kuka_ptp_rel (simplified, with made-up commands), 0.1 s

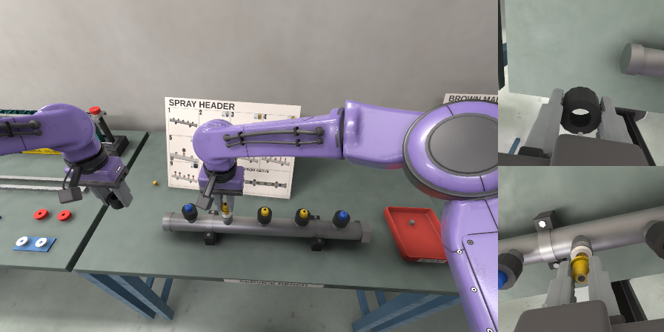R joints 122 -5 59 82 -27 -79 92, 454 92 144, 0 0 -100, 0 -100 0, 18. L joints 170 50 6 118 -34 -79 50, 424 344 182, 0 0 -100, 0 -100 0, 37. Torso joints 730. Base. Head 5 46. Camera 130 7 627, 69 5 -72, 8 -100 0

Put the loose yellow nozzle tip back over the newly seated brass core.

R: PTP_REL {A1 -0.16, A2 -0.09, A3 -0.17, A4 0.05, A5 -0.20, A6 0.32, A7 -0.07}
R: GRIP(0.1)
L: GRIP(27.1)
